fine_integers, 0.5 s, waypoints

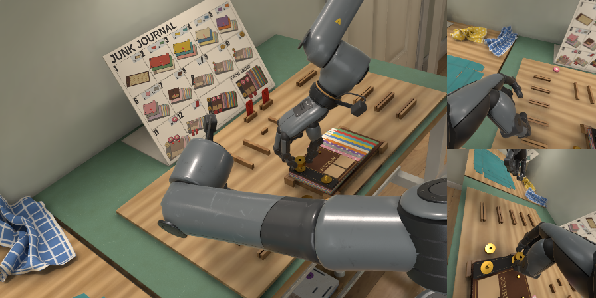R 448 112 881, 0 0 -100, 79 61 0, 17, tips 17 29 123, 25 62 125, 6 63 125, -14 43 56. L 503 348 943, -12 -62 -78, -86 -33 39, 18, tips 17 -22 107, 26 -70 109, 6 -44 75, -13 -40 67. Base. Camera 58 865 1581, 49 -63 -61, -84 -52 -14
44790,11231,88138,13785,28204,-69,1705,1669,2907,12341,2487,6215,12502,560,6310,12458,-1359,4311,5614,50331,34773,94263,21292,-12836,3092,1840,1747,-2227,10749,2610,-7032,10916,560,-4402,7456,-1310,-4012,6657,0,0,0

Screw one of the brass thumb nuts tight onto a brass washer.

44812,11168,87875,13789,28201,-64,255,1775,4143,11979,2400,5550,12296,560,5670,12229,-1340,4321,5616,50317,34756,94274,21292,-12838,3092,1872,1767,-2213,10719,2594,-7038,10910,560,-4395,7402,-1314,-4012,6667,0,1,0
